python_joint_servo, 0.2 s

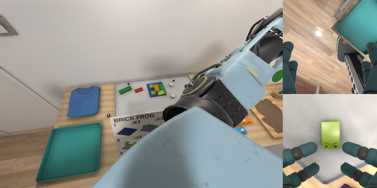R joints 26 113 -102 104 118 -17 41, 100 -575 39, 0 0 -100, 25 -97 0, 32, tips 19 -24 109, 19 24 109, -19 24 109, -19 -24 109. L joints 78 64 -54 100 -91 115 -56, 455 340 370, 0 0 -100, 0 -100 0, 112, tips 19 66 131, 19 -66 131, -19 -66 131, -19 66 131. Torso joints 728. Base. Head -48 55. Camera 100 -55 677, 38 -43 -82, -74 -67 0
right.servo_j([0.455, 1.975, -1.782, 1.807, 2.065, -0.290, 0.721])
right.gripper.move(0.032)
right.move_thumb(0.019, -0.024, 0.109)
right.move_index(0.019, 0.024, 0.109)
right.move_middle(-0.019, 0.024, 0.109)
right.move_ring(-0.019, -0.024, 0.109)
left.servo_j([1.358, 1.120, -0.950, 1.749, -1.588, 2.008, -0.975])
left.gripper.move(0.112)
left.move_thumb(0.019, 0.066, 0.131)
left.move_index(0.019, -0.066, 0.131)
left.move_middle(-0.019, -0.066, 0.131)
left.move_ring(-0.019, 0.066, 0.131)
torso.move(0.728)
base.move(0.000, 0.000, 0.000)
head.move(-0.837, 0.959)

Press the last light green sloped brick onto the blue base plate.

right.servo_j([0.489, 1.967, -1.828, 1.782, 2.098, -0.288, 0.660])
left.servo_j([1.358, 1.119, -0.951, 1.747, -1.590, 2.008, -0.975])
